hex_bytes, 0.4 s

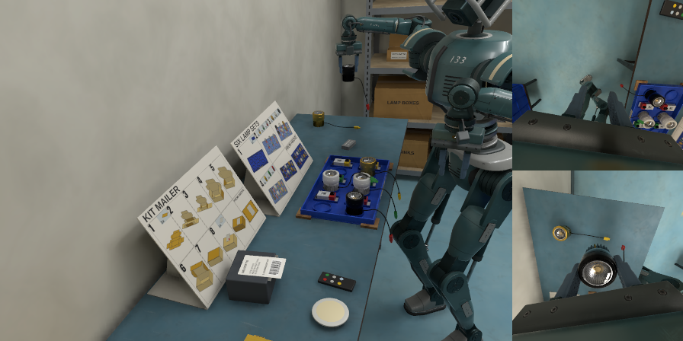R 374 519 1881, 0 100 0, 100 0 -4, 58. L 453 548 931, 0 100 0, -85 0 53, 39. Base. Camera 1605, -5 47 88, 100 10 0

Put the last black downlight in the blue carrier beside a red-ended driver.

4426AC7CE800800800876800800800800800800A53800800800
